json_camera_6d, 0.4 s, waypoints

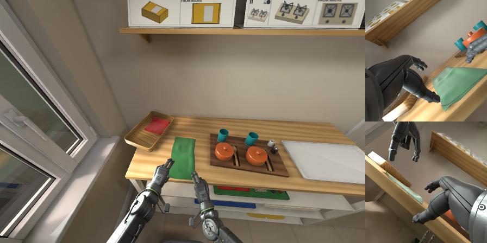R 61 311 637, -20 -10 97, -14 -98 -13, 70, tips 12 -2 104, 20 81 105, 6 81 105, -9 34 56, -18 33 50. L -63 243 614, 26 8 96, -24 97 -1, 74, tips 12 4 104, 20 -83 105, 6 -83 105, -8 -34 55, -18 -33 50. Base. Head 4 42. Camera 1529, 0 -74 -67
{"right": {"position": [0.061, 0.311, 0.637], "rotation": [-0.970, 0.164, -0.182, -0.141, -0.981, -0.133], "gripper": 0.070, "thumb": [0.012, -0.002, 0.104], "index": [0.020, 0.081, 0.105], "middle": [0.006, 0.081, 0.105], "ring": [-0.009, 0.034, 0.056], "little": [-0.018, 0.033, 0.050]}, "left": {"position": [-0.063, 0.243, 0.614], "rotation": [0.933, 0.230, -0.275, -0.243, 0.970, -0.013], "gripper": 0.074, "thumb": [0.012, 0.004, 0.104], "index": [0.020, -0.083, 0.105], "middle": [0.006, -0.083, 0.105], "ring": [-0.008, -0.034, 0.055], "little": [-0.018, -0.033, 0.050]}, "base": [0.000, 0.000, 0.000], "head": [0.070, 0.732]}

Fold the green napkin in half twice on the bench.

{"right": {"position": [0.062, 0.311, 0.637], "rotation": [-0.970, 0.163, -0.182, -0.140, -0.981, -0.133], "gripper": 0.070, "thumb": [0.012, -0.002, 0.104], "index": [0.020, 0.081, 0.105], "middle": [0.005, 0.081, 0.105], "ring": [-0.009, 0.034, 0.056], "little": [-0.018, 0.033, 0.050]}, "left": {"position": [-0.065, 0.304, 0.643], "rotation": [0.929, 0.249, -0.274, -0.215, 0.965, 0.148], "gripper": 0.074, "thumb": [0.012, 0.005, 0.104], "index": [0.020, -0.084, 0.105], "middle": [0.006, -0.084, 0.105], "ring": [-0.008, -0.034, 0.055], "little": [-0.017, -0.033, 0.050]}, "base": [0.000, 0.000, 0.000], "head": [0.070, 0.732]}
